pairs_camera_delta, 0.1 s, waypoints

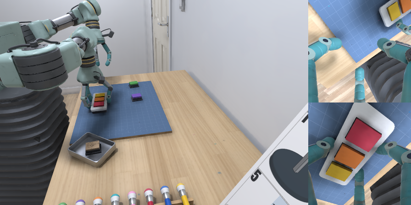R -233 -4 839, 5 88 47, -98 14 -16, 64, tips 0 -51 146, 30 18 146, -30 17 145. L -252 -176 962, 12 98 14, 14 13 -98, 65, tips 0 40 147, 35 -20 146, -35 -20 147. Base. Camera 412, -3 -88 -47

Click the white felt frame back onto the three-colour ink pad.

R: position x=+0 y=+4 z=+2 rotation rx=-0.3 ry=+0.5 rz=+0.0 grip=-16 thumb thumb_x=+0 thumb_y=+18 thumb_z=-3 index index_x=-4 index_y=-13 index_z=-3 middle middle_x=-1 middle_y=-9 middle_z=-1 | L: position x=+0 y=+0 z=+0 rotation rx=-0.6 ry=-0.2 rz=+0.4 grip=+1 thumb thumb_x=+0 thumb_y=+0 thumb_z=+0 index index_x=+1 index_y=-1 index_z=+0 middle middle_x=+0 middle_y=+0 middle_z=+0 | base forward=+0 left=+0 turn_left=+0.0
